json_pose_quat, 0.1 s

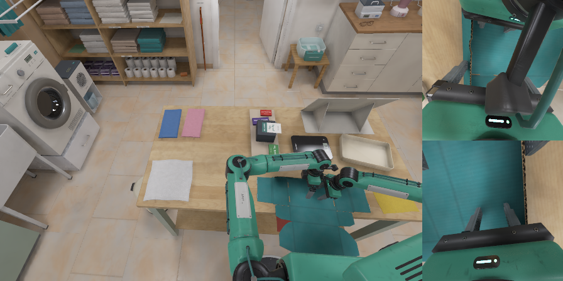R 509 -162 897, 1 26 -97, 100 -5 0, 50. L 515 -76 961, -17 1 -99, -98 6 17, 110. Base. Camera 53 326 1988, 58 8 -81, 7 -100 -5
{"right": {"position": [0.509, -0.162, 0.897], "rotation": [0.091, -0.718, -0.684, -0.095], "gripper": 0.050}, "left": {"position": [0.515, -0.076, 0.961], "rotation": [0.060, 0.684, -0.724, -0.061], "gripper": 0.110}, "base": [0.000, 0.000, 0.000]}

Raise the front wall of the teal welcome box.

{"right": {"position": [0.509, -0.163, 0.886], "rotation": [0.091, -0.719, -0.683, -0.093]}, "left": {"position": [0.516, -0.076, 0.960], "rotation": [0.061, 0.684, -0.724, -0.064]}}
